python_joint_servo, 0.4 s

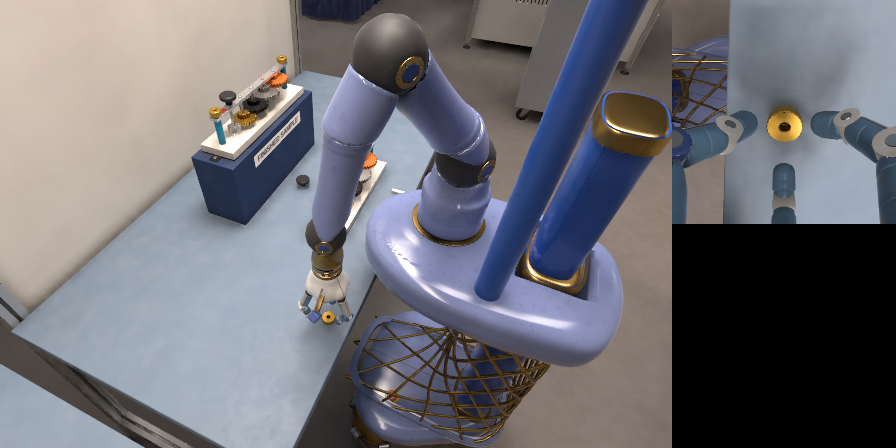R joints -64 35 -10 137 35 10 40, 233 250 41, 0 0 -100, 95 -31 0, 44, tips 0 -30 146, 26 15 146, -26 15 147. Torso joints 591. Base. Camera -8 682 822, 32 -62 -71, -89 -45 0
arm.servo_j([-1.120, 0.613, -0.168, 2.392, 0.602, 0.175, 0.699])
arm.gripper.move(0.044)
arm.move_thumb(0.000, -0.030, 0.146)
arm.move_index(0.026, 0.015, 0.146)
arm.move_middle(-0.026, 0.015, 0.147)
torso.move(0.591)
base.move(0.000, 0.000, 0.000)

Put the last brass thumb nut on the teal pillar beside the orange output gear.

arm.servo_j([-1.052, 0.688, -0.091, 2.373, 0.624, 0.103, 0.673])
